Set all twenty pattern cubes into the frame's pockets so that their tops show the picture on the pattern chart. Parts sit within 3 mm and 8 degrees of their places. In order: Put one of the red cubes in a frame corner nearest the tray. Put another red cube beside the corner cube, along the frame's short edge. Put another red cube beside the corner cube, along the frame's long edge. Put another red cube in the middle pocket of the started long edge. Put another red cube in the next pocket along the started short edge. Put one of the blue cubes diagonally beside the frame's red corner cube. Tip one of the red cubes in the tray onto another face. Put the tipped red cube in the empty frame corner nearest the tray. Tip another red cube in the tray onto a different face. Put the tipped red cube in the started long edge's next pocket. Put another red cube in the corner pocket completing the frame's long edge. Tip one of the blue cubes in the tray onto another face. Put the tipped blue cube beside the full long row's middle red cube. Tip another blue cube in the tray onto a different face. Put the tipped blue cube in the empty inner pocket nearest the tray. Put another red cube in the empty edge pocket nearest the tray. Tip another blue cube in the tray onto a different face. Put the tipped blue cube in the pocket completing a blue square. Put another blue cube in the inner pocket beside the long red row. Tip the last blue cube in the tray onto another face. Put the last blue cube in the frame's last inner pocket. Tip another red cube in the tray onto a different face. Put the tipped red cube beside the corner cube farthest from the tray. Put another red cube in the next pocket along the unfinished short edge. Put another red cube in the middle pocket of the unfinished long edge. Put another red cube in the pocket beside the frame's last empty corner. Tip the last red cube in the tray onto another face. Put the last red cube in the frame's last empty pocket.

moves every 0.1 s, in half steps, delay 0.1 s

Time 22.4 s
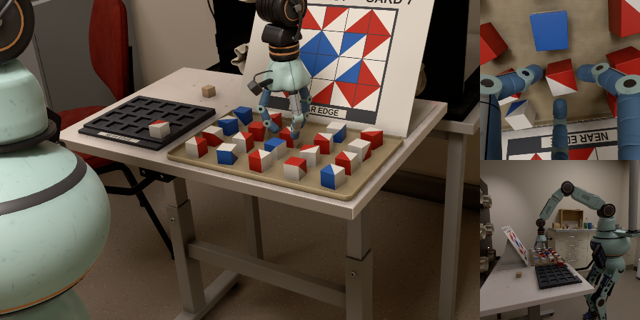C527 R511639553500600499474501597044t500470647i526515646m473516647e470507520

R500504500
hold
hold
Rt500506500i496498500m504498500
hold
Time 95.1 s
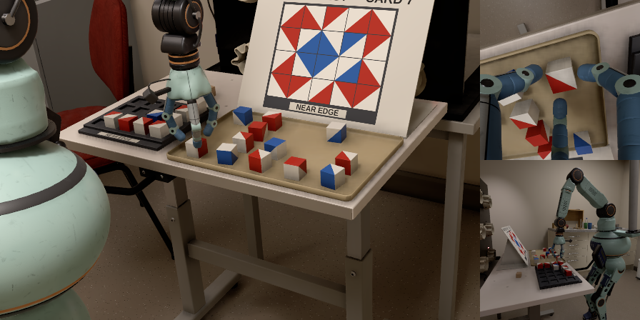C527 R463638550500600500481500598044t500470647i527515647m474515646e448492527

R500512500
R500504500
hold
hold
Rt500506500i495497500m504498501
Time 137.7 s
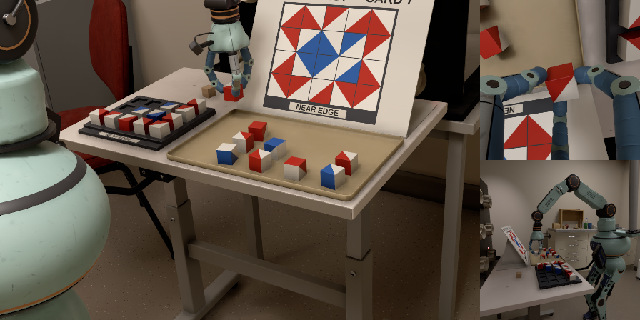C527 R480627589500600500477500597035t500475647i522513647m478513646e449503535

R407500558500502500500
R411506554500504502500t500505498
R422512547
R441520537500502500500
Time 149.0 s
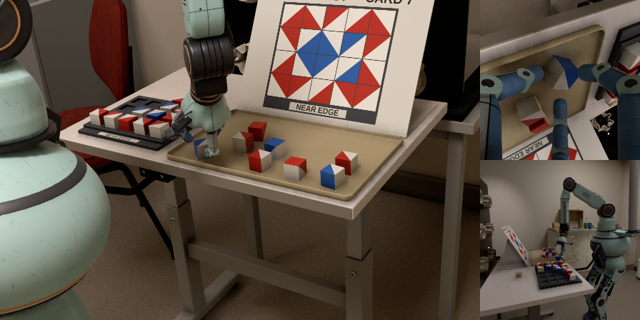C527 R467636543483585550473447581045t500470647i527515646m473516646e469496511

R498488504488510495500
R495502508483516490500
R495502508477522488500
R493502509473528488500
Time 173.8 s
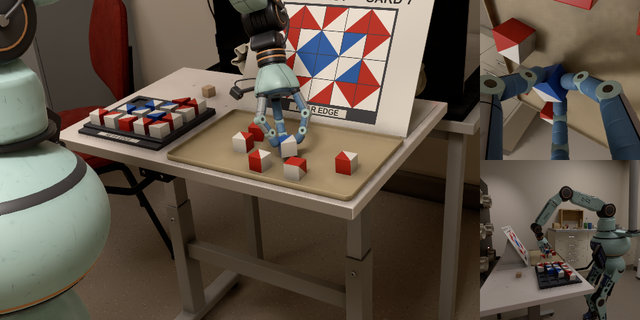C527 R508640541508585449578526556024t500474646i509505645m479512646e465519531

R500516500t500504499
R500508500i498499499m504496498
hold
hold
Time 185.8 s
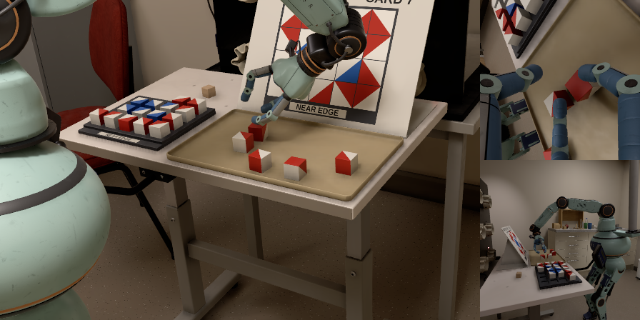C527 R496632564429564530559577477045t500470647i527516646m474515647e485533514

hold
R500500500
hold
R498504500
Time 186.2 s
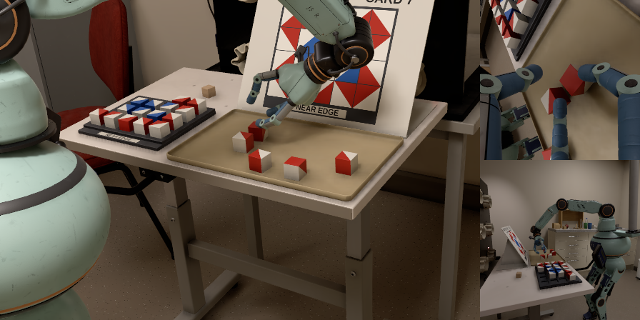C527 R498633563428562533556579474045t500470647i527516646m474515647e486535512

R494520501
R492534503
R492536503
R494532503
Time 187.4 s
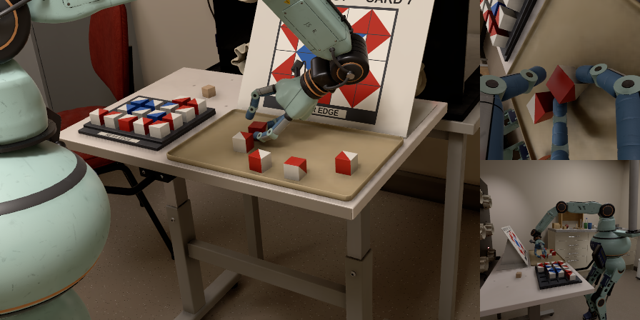C527 R496641564429562533556579474037t500475647i524514647m477513647e486541513

Rt500505500i500499500m501500500
Rt500505500i501500500
Rt500505500i500501500
Rt500505500m501500499
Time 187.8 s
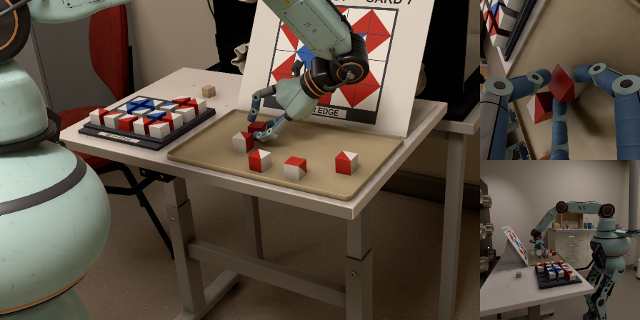C527 R496641564429562533556579474032t500481647i525513647m478513647e486541513

Rt500505500
Rt500505500
Rt500506500
Rt500506500
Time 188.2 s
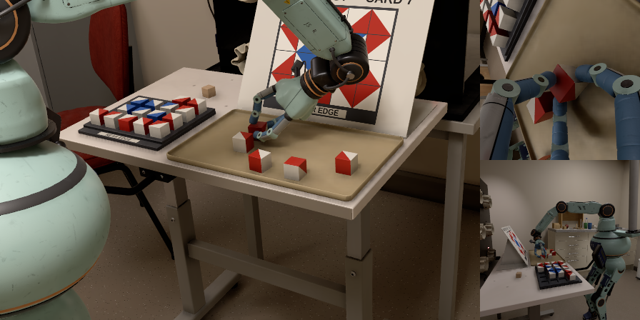C527 R496641564429562533556579474028t500487647i525514647m478513647e486541513

Rt500502499i496498499m503498499
Rt500504497i492496497m507496497
R500500500
R500490500t500505498m507497498
R500480502498498500500
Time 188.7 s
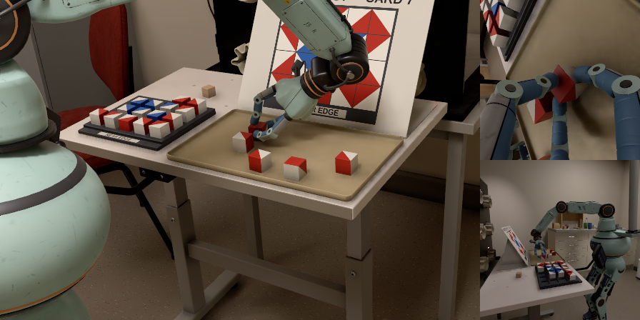C527 R496641564428562533556579474024t500490646i523513646m479512646e486540513

R498480504490498497500t500502499i493497498m508498498
R493486507479498492500i492497498
R487490511463496487500i492498498
R483492515452496480500m507499498
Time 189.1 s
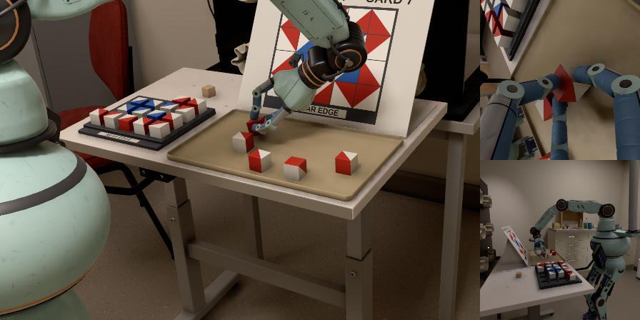C527 R495637564430566527559575469022t500492645i523512646m479511647e484536515

R478494518443498469500
R476496520441500463500t500501500
R474498522446502457500m508499497
R474500522450504451500
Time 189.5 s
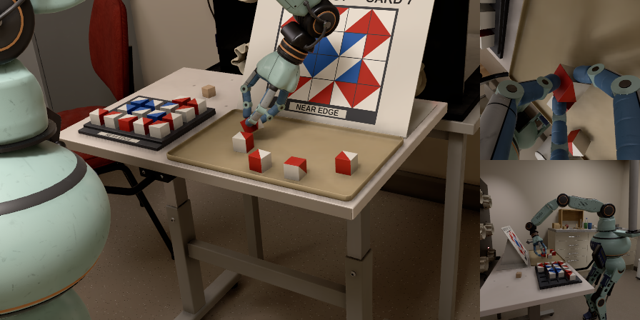C527 R491636567445584496571544446022t500492645i523512647m479511647e475528525

R474500520456506448500i492499498
R472502520463506446500
R472504518471504445500
R472506518479502444500
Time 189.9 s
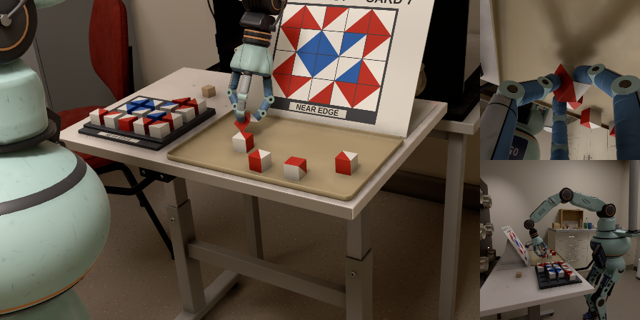C527 R487637570478592468576496435022t500492646i523513647m479511647e461523536

R472508518485502442500t500499500
R473510516491500445500
R477512514498498452500
R481512510503498462500t500503499i493497498m506497498
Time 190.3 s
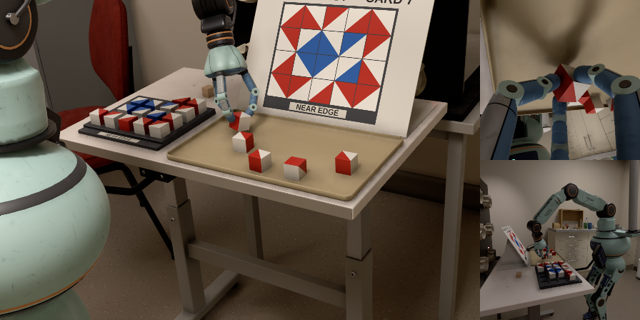C527 R482638574515589458566459437023t500491646i523513647m479511646e447520544

R485510507504498474500
R490510505503498484500
R496514502501500492500t500502499m507498498
R500518500
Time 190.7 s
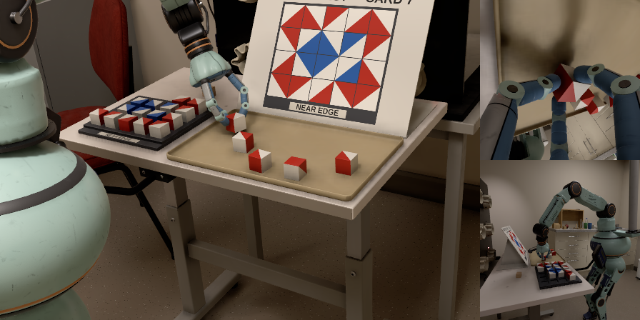C527 R479641575534585461557448436022t500492646i523512647m479510647e440520547

R500512500
hold
hold
Rm508498497
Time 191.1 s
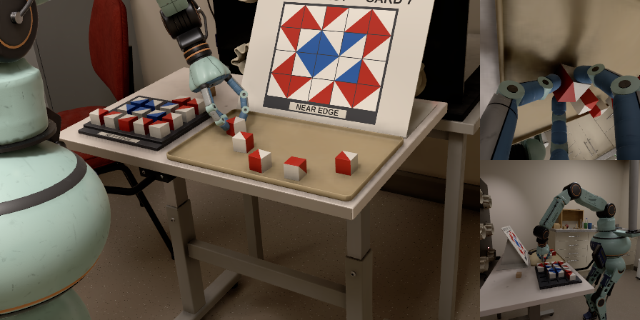C527 R479643576535585460556447436022t500492645i523513647m479511647e440522548

Rt500498500i501501500m499501500
hold
Ri501501500m499501500
Rt500498500i501501500m499501500
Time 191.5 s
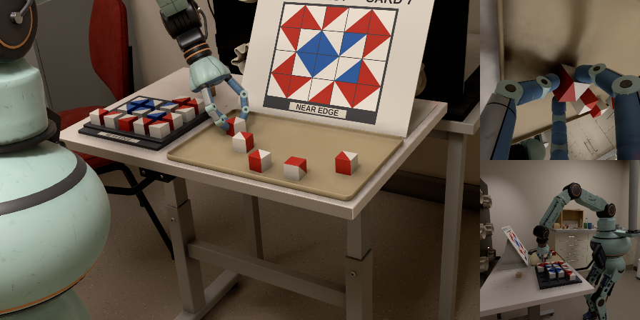C527 R479643575535585460556447436025t500491645i524513647m478511647e440522548

Rt500498500i501501500m498501500
Ri501501500
Ri501501499
Rt500499501i501501500m499502500
Rt500498501i502501500
Ri502501500
Rm499501500
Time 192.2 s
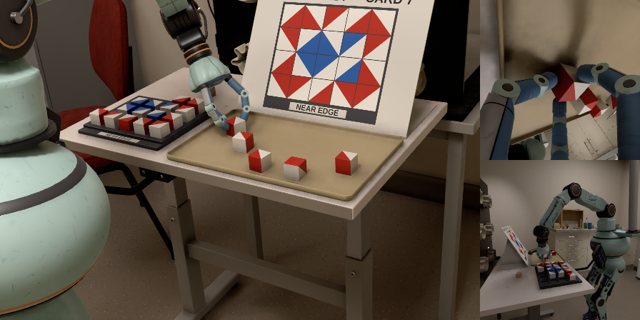C527 R479643575535585460556447436032t500487646i527515647m475514647e440522548

Ri502501499
Ri502501500
R500498500t500488500i496498500m501500499
R500482502t500483500i498499500m499501499
R498464502m499501500
R496450504
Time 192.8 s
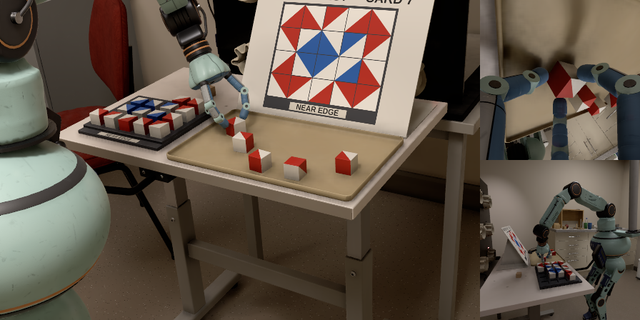C527 R479640576535585460556447436041t500474647i526515646m475515646e440521547

R496444504
R498462500499496506500
R502488498501490514500
R506500497504482524500
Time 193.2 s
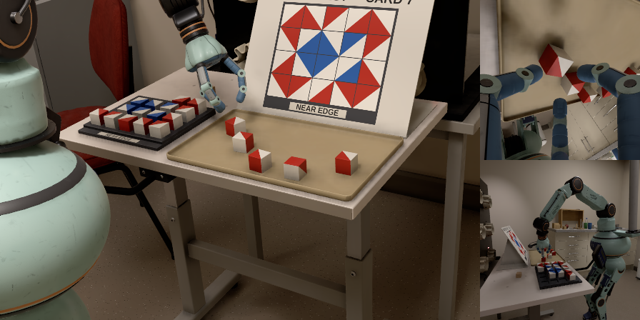C527 R478631576533586461559449437044t500470646i526515646m474515647e439513545

R507502493507476533500
R509504491511470535500
R509506491515466535500
R507504491517464532500
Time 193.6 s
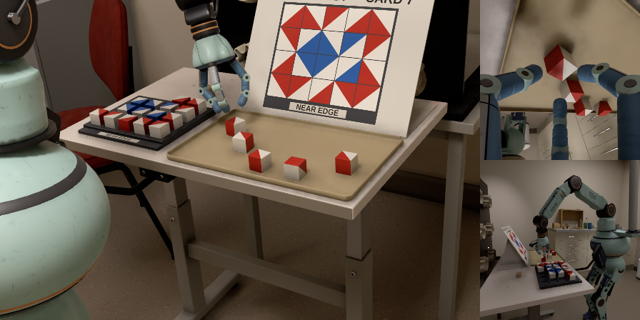C527 R479632575519594472580469448044t500470646i526515646m474515647e444508541

R507504491519462530500
R507506491520464524500
R507508491520464518500
R507506491519466514500
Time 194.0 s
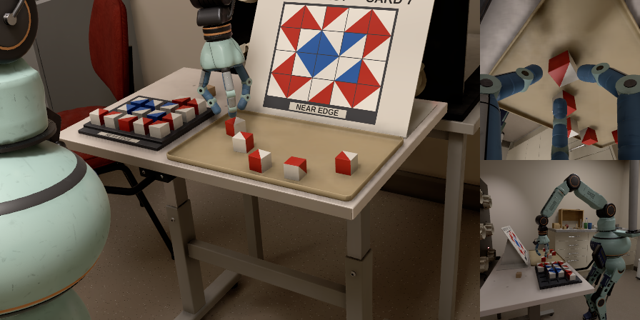C527 R480634573505599489595492470044t500470646i526515646m474515647e449503535

R505506492515472509500
R503506494510480505500
R502504498506488503500
R500502498504494500500
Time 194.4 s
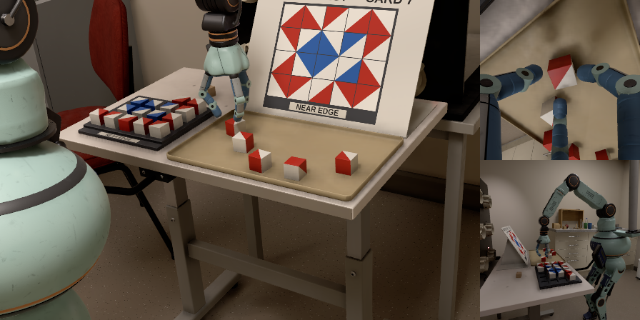C527 R481635572500600499599500488044t500470646i526515646m474515647e453501531

hold
hold
hold
R502514500
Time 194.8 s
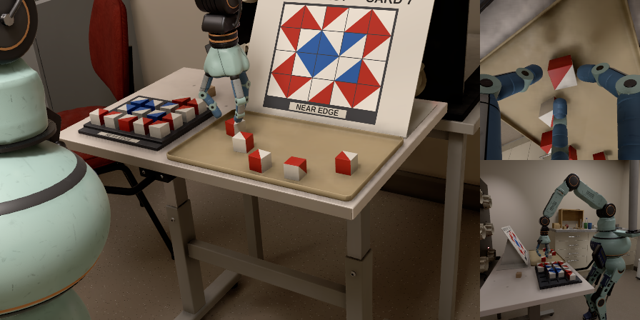C527 R481635572500600500599500489044t500470646i526515646m474515647e453501531

R502526500500498500500
R500530498
R500524498
R500512500
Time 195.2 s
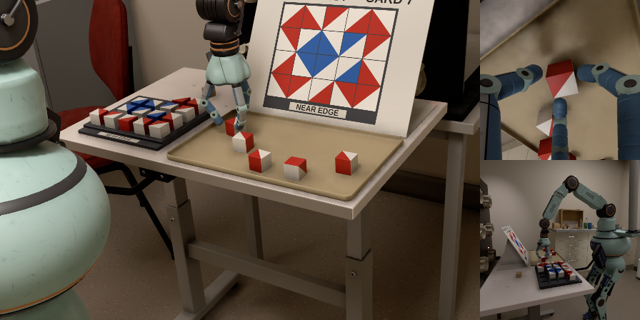C527 R482640572500600500600500490044t500470646i526515646m474515647e454504532

hold
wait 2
Rt500505500i496498500m505497500
hold
Rt500505500i496498500m505497500
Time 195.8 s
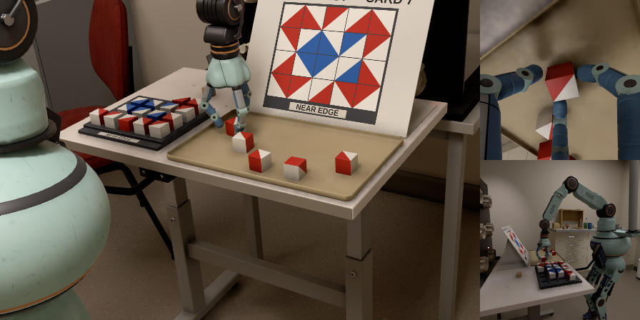C527 R481641572500600500600500490043t500471646i525515646m474515647e454505532

Rt500505500i496498500m505497500
Rt500502499i498499499m503498498
Rt500504498i495497498m506496497
R500492500
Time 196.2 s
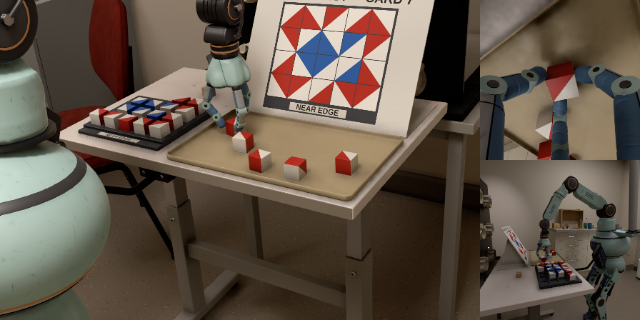C527 R481641572500600500600500490035t500474647i523514647m478513647e454505532

R500474500m505497498
R492462503500494500500i495497498
R475462512500482500500
R454468522500466500500
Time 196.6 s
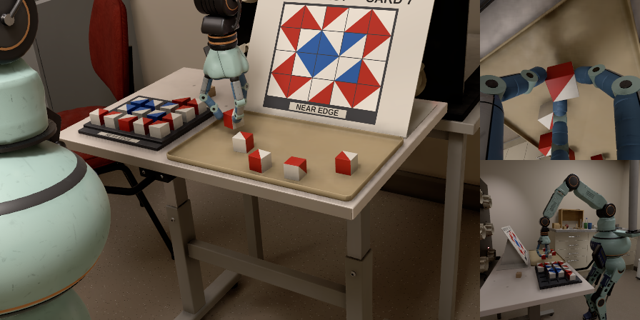C527 R480635573500600500600500494035t500475646i522513646m479512646e453501531

R431470534498448500500
R412474542498434502500
R397474551500424502500
R391478555500418500500
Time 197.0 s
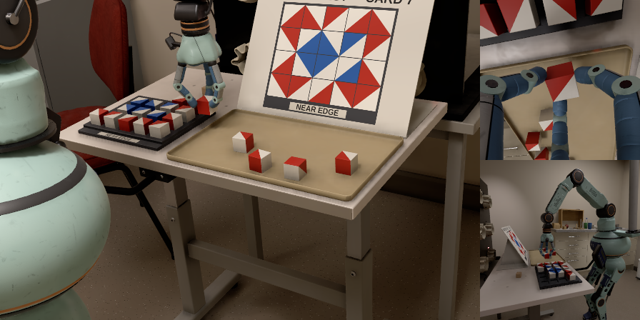C527 R464629581500600500594500535034t500475646i522513646m479512646e444496533

R391484553500418500500
R391490553500420502500
R391494555500418502500
R391498553500420500500
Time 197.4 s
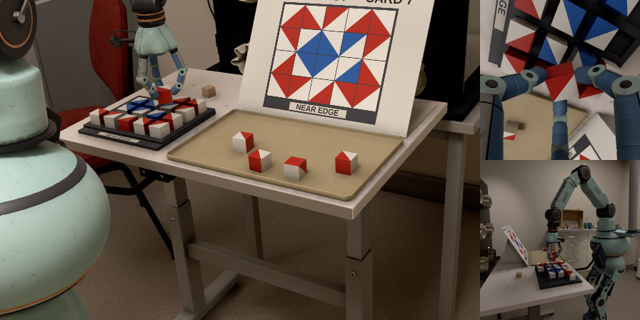C527 R440626592500600500556500583034t500475646i522513646m479512646e431495538

R391504555500420500500
R397510551500426502500
R410514544502436502500
R433516532502452502500
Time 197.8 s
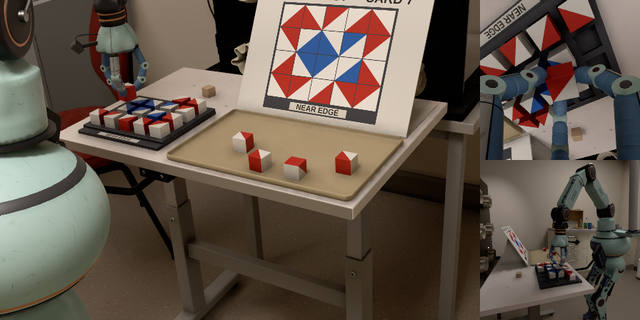C527 R417627603500600499502501600034t500475646i522513646m479512646e418499543

R454520522500466500500
R475516512500482500500
R492508505
hold
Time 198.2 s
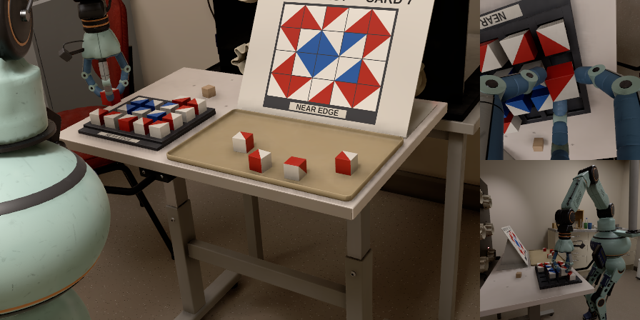C527 R409631607500600499480501598034t500475646i522513646m479512646e412505547

R502500500502500502500
hold
R500500498500500500500
R500508500i496496498
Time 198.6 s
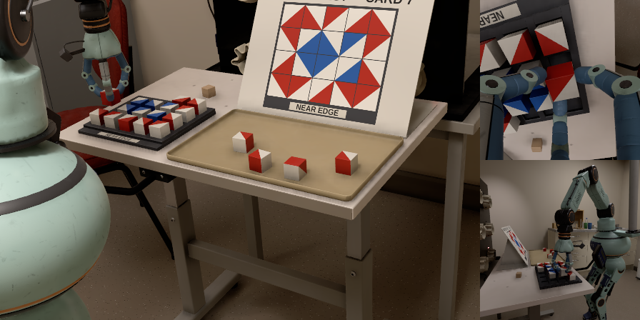C527 R409631607499600500480500598034t500475646i522513646m479512646e412505547

R500522500
R500530500
R500528500
R500520500
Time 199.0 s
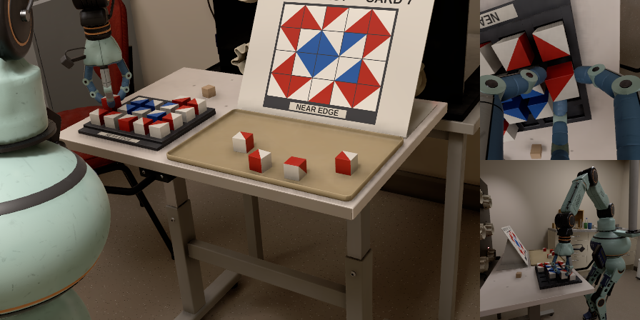C527 R409635607500600500480500598034t500474646i523513646m479512646e412507548

R500516500
R500512500
R500510500
R500508500
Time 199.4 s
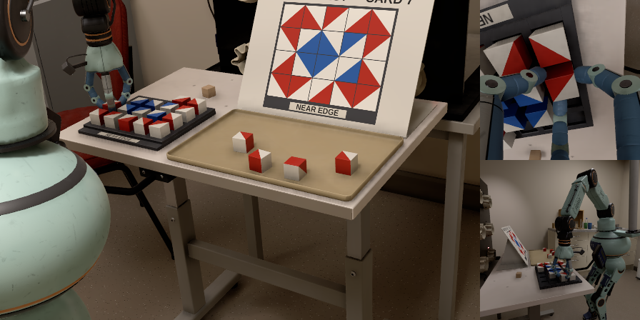C527 R409639607500600500480500598034t500474646i523512646m479512646e412510550

hold
hold
hold
R500500502t500502499i498499499m502498499
R500500504t500499500i499500500m501500500
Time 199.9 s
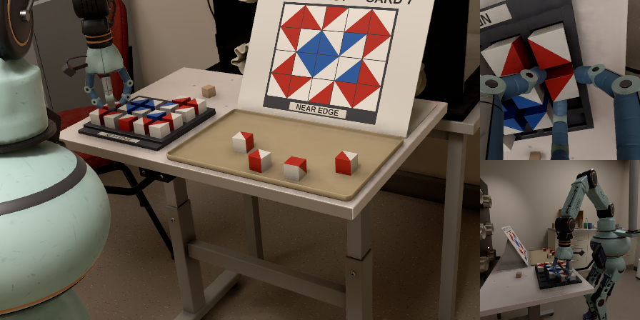C527 R409639607500600500480500598035t500474646i523513646m479512646e412511550

Rt500498500i502501500m498501500
Rt500497500i503502500m497502500
Rm497502500
R500500500
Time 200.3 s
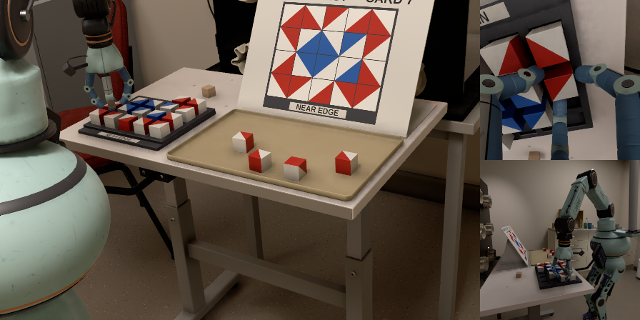C527 R409639608500600500480500598040t500471646i525514646m476513646e412511550

R500496500t500499500m498501500
R500478500
R502460498
R511462489500510498500
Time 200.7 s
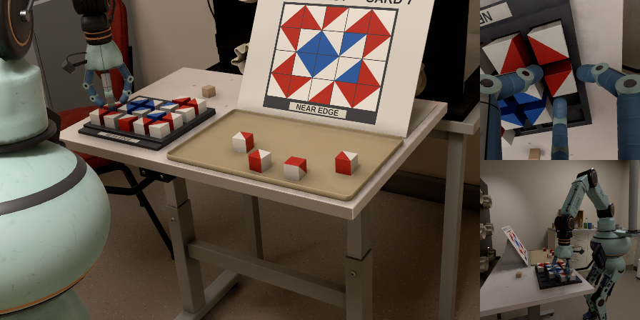C527 R409636608500600500480500598043t500470646i526515646m474515647e412510549

R524476478500524498500
R542486462500542500500i501501500
R557490449498556502500t500499500
R570492438498570502500
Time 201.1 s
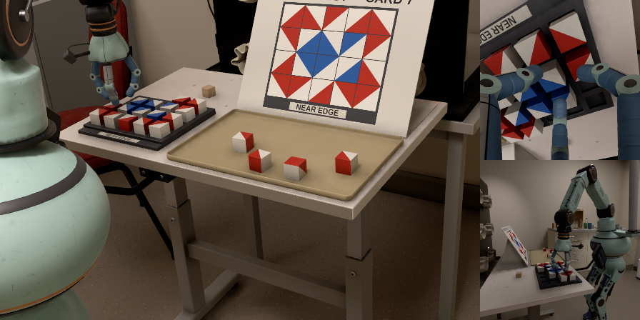C527 R415631602500600500503500600044t500470646i526515646m474515647e415503546

R576492430500578500500
R579492429500580500500
R579494427498582500500
R577498429498582500500
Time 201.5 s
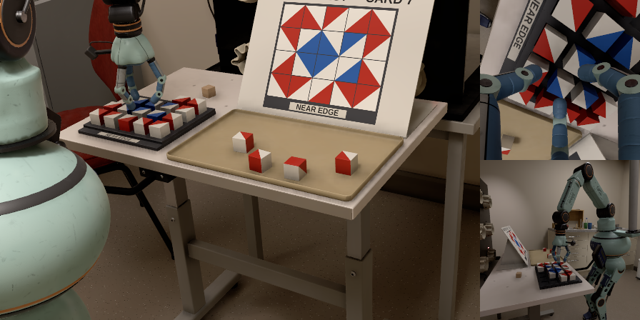C527 R432630587499600500558500582045t500469646i527515646m474515647e424495539

R579500429500584500500
R578498431500584500500
R579500429498586500500
R579502429498586500500
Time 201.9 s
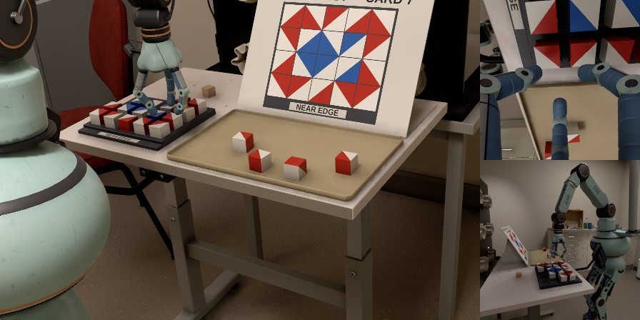C527 R449629571499600500595501531045t500469646i527515646m474515647e435490532

R577504429498586498500
R577504429498586498500
R579504429500588500500
R579504429500588500500
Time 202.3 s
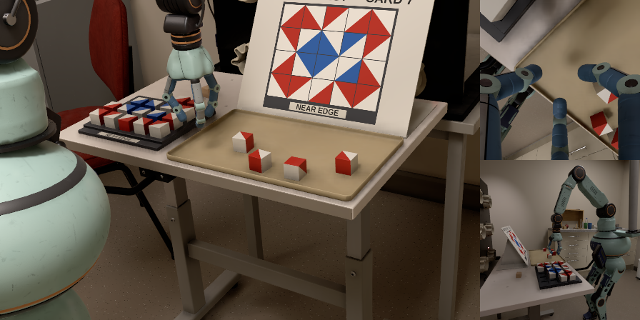C527 R466630556499600500594501467045t500469646i527515646m474515647e445488525

R579506429498588500500
R578510431498588500500
R578512431500588498500
R568512438500576498500
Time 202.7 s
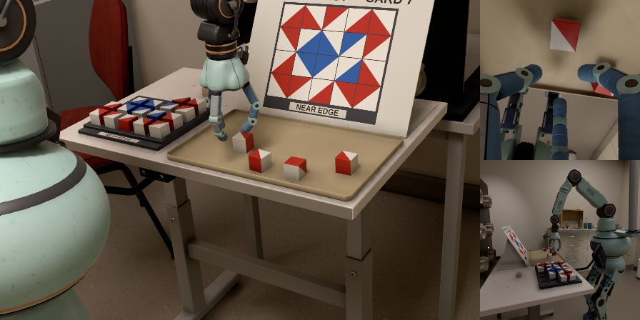C527 R483632541499600500553501415045t500469646i527515646m474515647e456489518

R555512447498562500500
R539512463498544500500
R524512478498528498500
R511508489
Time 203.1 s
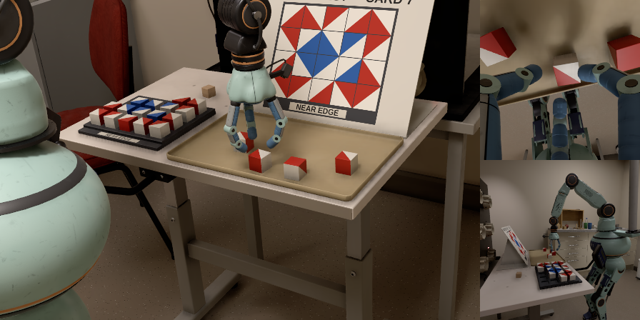C527 R494634531499600500513500401045t500469646i527515646m474515647e464491512

R504504496500502500500
R500500500500500500500
hold
hold
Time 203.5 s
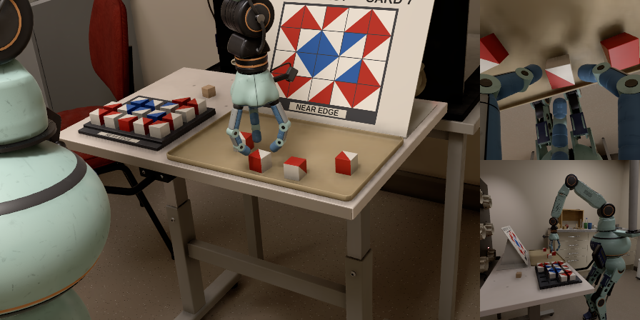C527 R495635530500600500510500400045t500469646i527515646m474515647e466492511

R500514502
R500526504500502500500
R500528504
R500522502
